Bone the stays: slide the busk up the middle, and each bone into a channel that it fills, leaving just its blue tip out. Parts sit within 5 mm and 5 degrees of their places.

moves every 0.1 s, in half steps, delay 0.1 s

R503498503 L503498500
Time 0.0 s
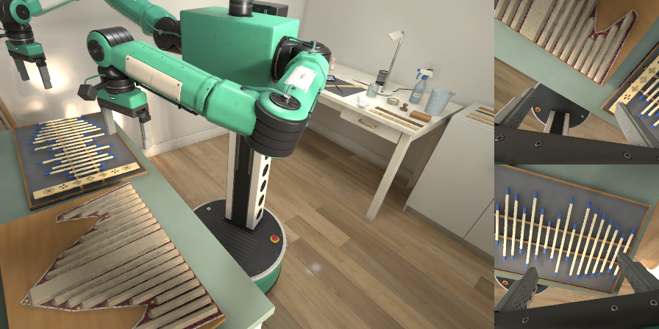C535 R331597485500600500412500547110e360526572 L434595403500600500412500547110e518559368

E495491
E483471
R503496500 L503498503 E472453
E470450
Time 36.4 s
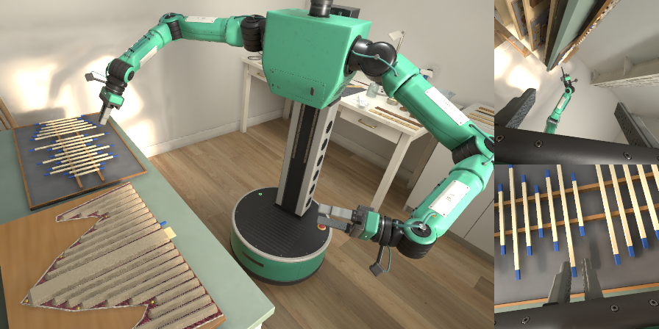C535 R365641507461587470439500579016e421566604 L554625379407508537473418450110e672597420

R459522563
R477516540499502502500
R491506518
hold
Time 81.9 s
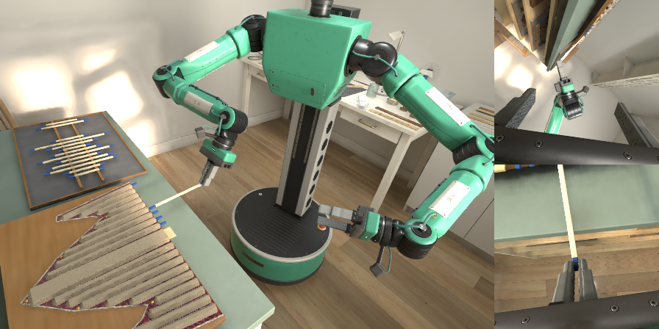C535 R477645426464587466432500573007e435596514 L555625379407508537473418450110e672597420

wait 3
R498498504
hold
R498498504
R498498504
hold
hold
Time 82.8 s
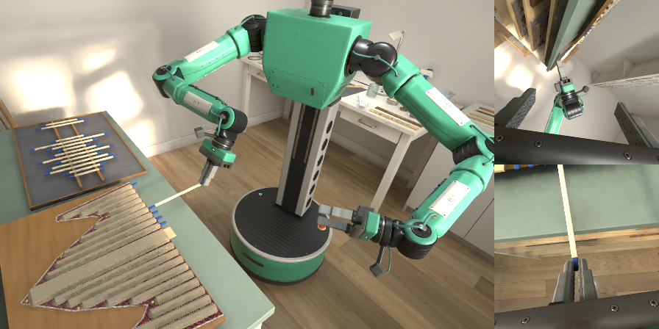C535 R477645426464587466432500573007e435596515 L555625379407508537473418450110e672597420

R498498504
R497500505
R493500501
R488498497
R487498494
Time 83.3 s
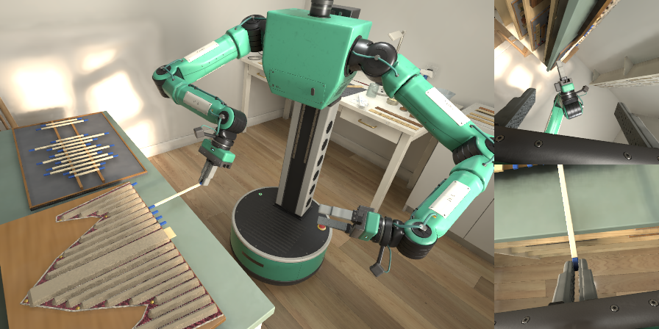C535 R476646426464587466432500573007e435596515 L555625379407508537473418450110e672597420

R489498495
R492498498
hold
hold
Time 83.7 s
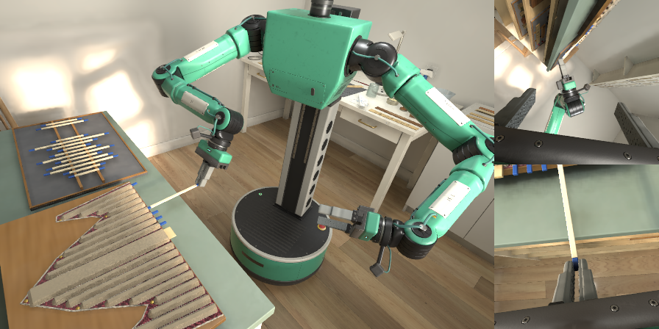C535 R474645425464587466432500573007e434596515 L555625379407508537473418450110e672597420

hold
R481498484
R460498463
R444496449
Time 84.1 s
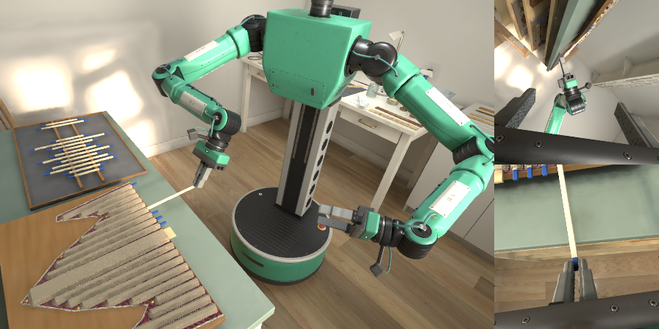C535 R472645423464587466432500573007e434595515 L555625379407508537473418450110e672597420

R437496441e505482480
R432498439499500502500e507480477
R430500438e510484474
R431500441
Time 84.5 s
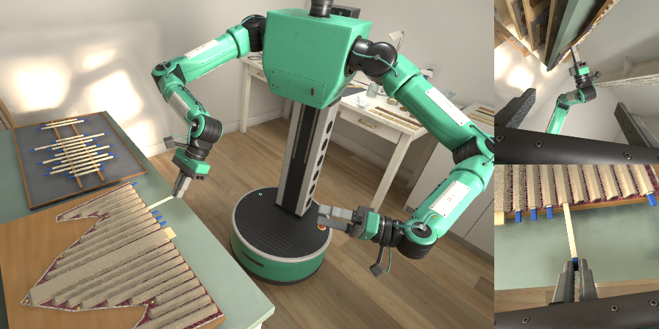C535 R457646409463587467432499573007e435592511 L555625379407508537473418450110e672597420

R435498445
R451498459
R471500477
R486500491
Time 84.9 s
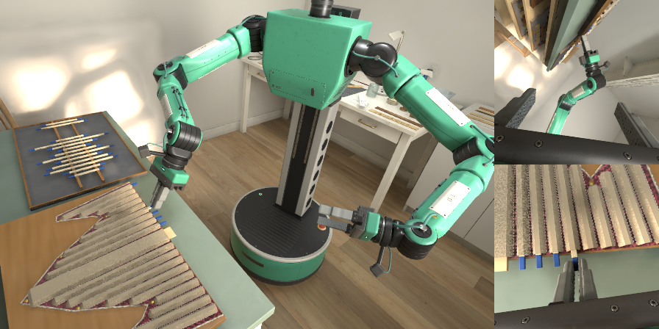C535 R445646398464587466432500573007e438590506 L555625378407508537473418450110e673597420

hold
hold
R498500504500500500515
R498500504500500500509
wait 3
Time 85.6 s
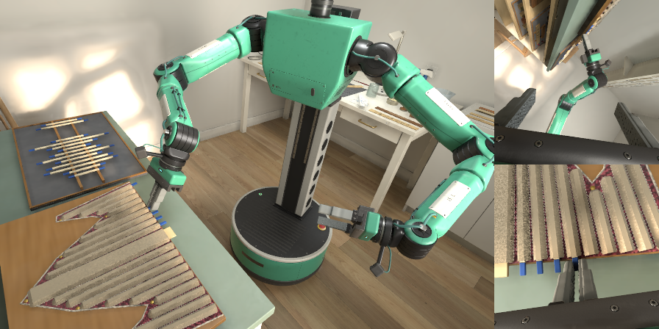C535 R444646397464587466432500573007e439590505 L555625379407508537473418450110e673597420

hold
R501494503
R508476506
R508458515
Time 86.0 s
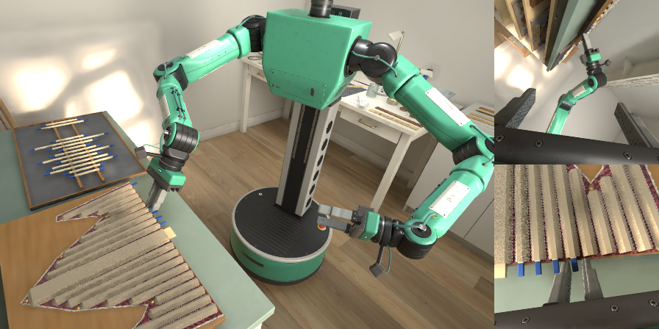C535 R444646397463587466432500573016e439590505 L554625379407508537473418450110e673597420

R481458540e470480530
R450470565500502500500e454482556
R433484577e451490572
R431494580500502500500e454496578
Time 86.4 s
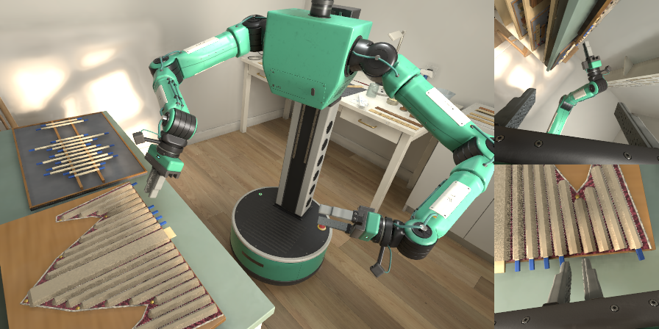C535 R440638405463587466432500574016e432586512 L555625379407508537473418450110e673597420

R432496583500502500500e458492580
R430494582500504500500
R429496584
R426498587
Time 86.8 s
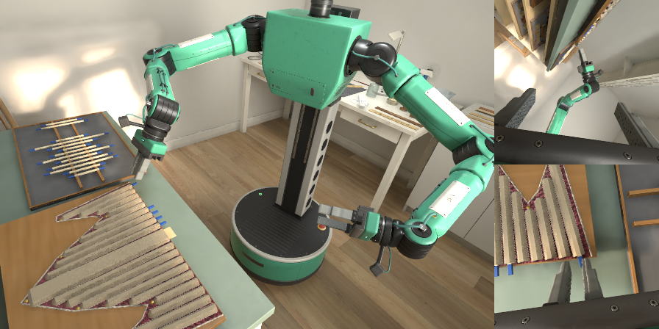C535 R425637422462586467434500575016e423585530 L555625379407508537473418450110e673597420

R425500584500502500500
R422502585500504500500e480486584
R427502585e483480583
R428502587500504500500
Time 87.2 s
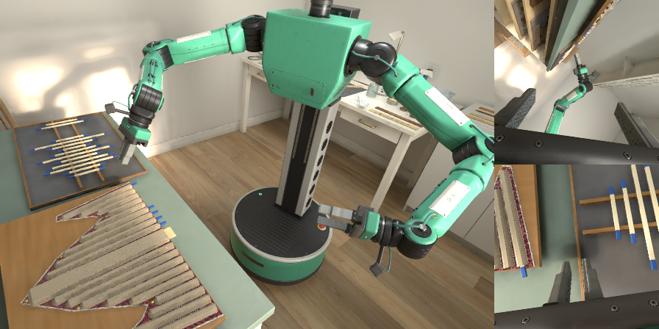C535 R409638440462586467435500576016e417583550 L554625379407508537473418450110e673597420

R432502587
R433502586500502500500
R429500584500502500500
R428500583500504500500
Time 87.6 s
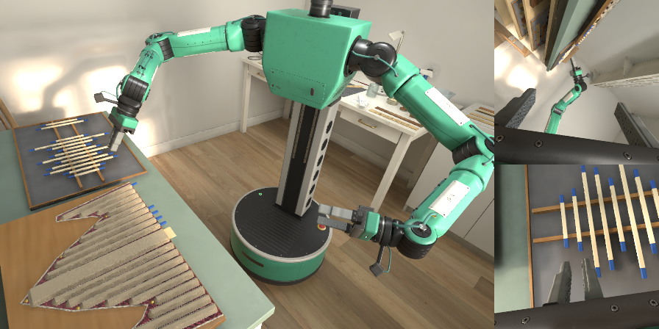C535 R393638459461586468436500577016e415580569 L554625379407508537473418450110e673597420

R429504584e504480562
R433508581500502500500e506478558
R432514583500502500500
R436522580500504500500
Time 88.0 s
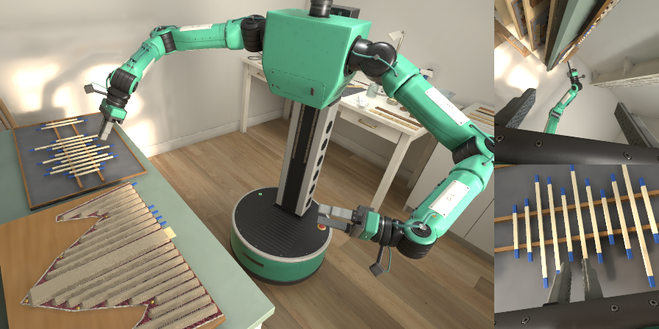C535 R378639476461586469438500578016e416575584 L554625379407508537473418450110e672597420

R443522568
R456518552
R476508526
R493502510
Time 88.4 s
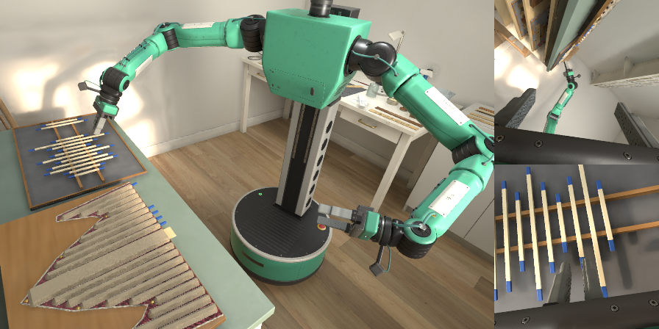C535 R365644491460587469439500579016e418574593 L554625379407508537473418450110e672597420

hold
hold
hold
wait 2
R503498499
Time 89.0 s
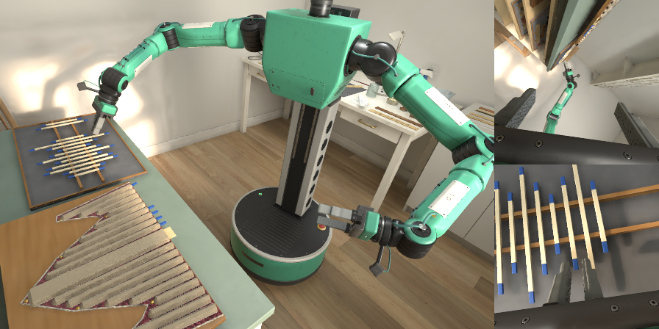C535 R364645492460587470439500579016e418574593 L554625379407508537473418450110e672597420

hold
hold
hold
R504510502
R504524500
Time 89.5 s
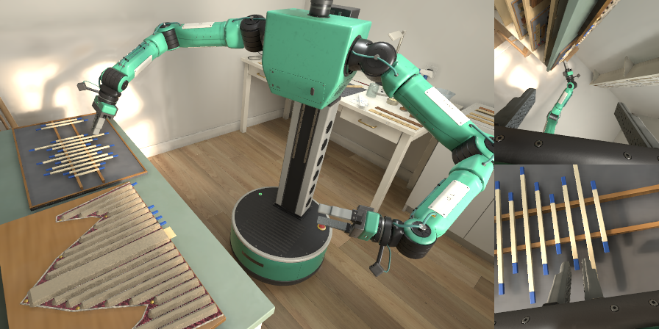C535 R364645492460587470439500579016e418574593 L554625379407508537473418450110e672597420

R504532500
R504532500
R504520502
R502508501
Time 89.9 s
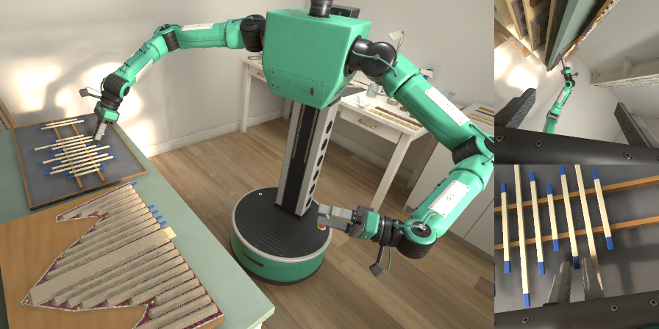C535 R365651491460587470439500579016e418576592 L554625379407508537473418450110e672597420

hold
hold
R502498501500500500484
hold
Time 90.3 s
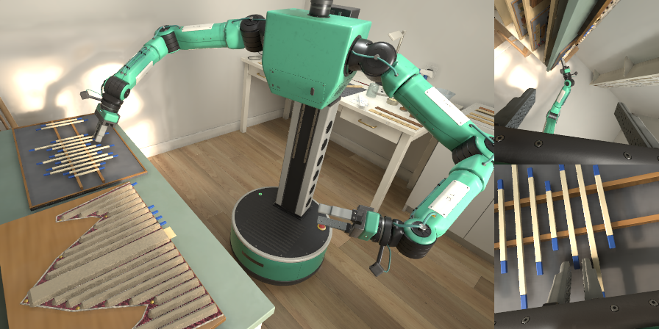C535 R365652491460587470439500579016e418577592 L554625379407508537473418450110e672597420

hold
hold
R502496501
R502482501
R504464500
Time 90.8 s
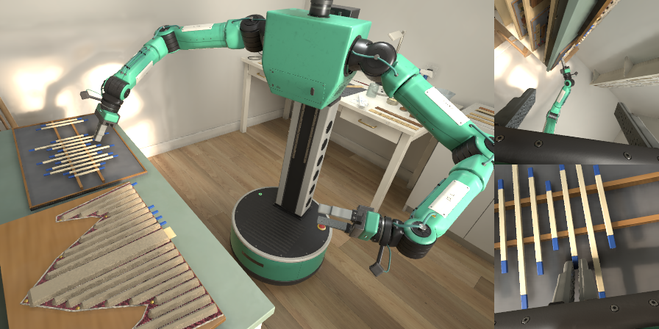C535 R365652491460587470439500579007e418577592 L554625379407508537473418450110e672597420

R519444493
R536432484500498500500e496478503
R560450471500496500500
R580476462500496500500
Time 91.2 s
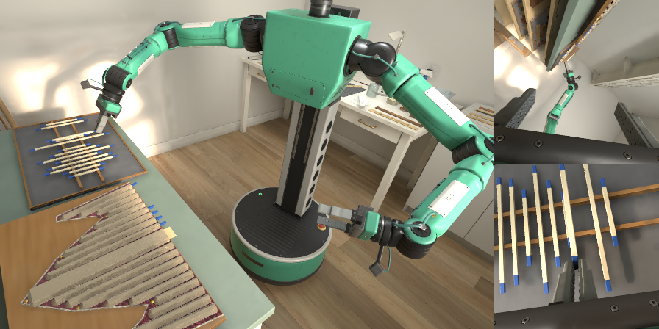C535 R371640489460586469439500579007e418573593 L554625379407508537473418450110e672597420

R590494454500496500500
R590500454500494500500
R592502451500494500500
R592500451500494500500e493514455
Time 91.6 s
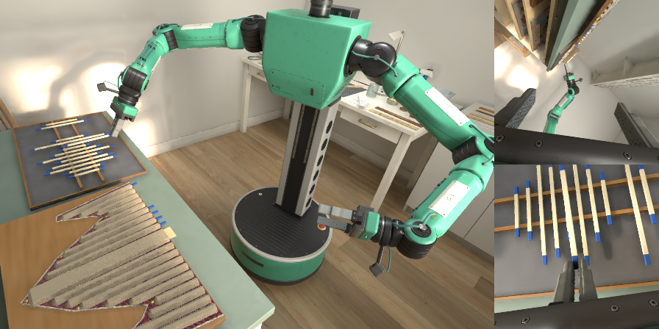C535 R390639479461586468436500576007e417575589 L554625379407508537473418450110e672598420

R595500454500494500500e494516453
R595500459500494500500e495518449
R597502458501494498500e496522447
R595498454e498526439
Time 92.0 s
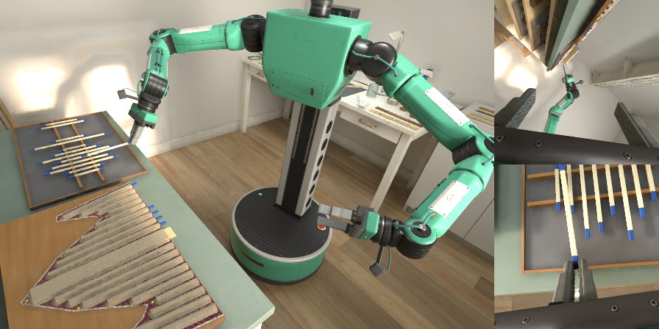C535 R410639469463586466432499574007e416578580 L554625379407508537473418450110e672597420

R592502455500496500500e500526434
R589504456500494500500e503524433
R589502456498494499500e507526428
R589500456498494499500e511528426
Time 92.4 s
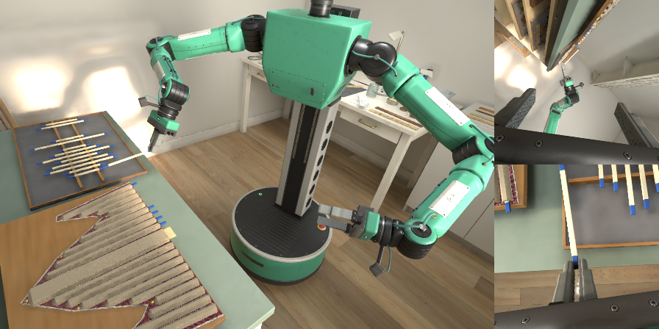C535 R430640458464587465430500571007e416584566 L554625379407508537473418450110e672597420

R593498453500494500500e513524416
R593498453500494500500e519522414
R579500460e520520425
R559502468500496500500
